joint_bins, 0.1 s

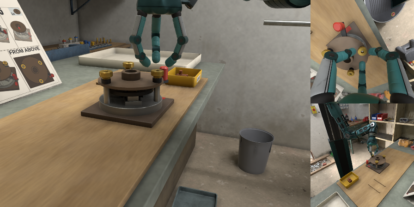R joints -50 14 100 -44 -113 -101, 366 233 140, 0 0 -100, -69 73 0, 38, tips 0 -27 152, 24 14 152, -24 14 152. Torso joints 842. Base. Camera 21 681 237, 58 -74 -34, -78 -62 2

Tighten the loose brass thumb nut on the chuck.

128 128 128 128 128 128 66 128 128 128 128 128 128 128 128 128 128 128 128 128
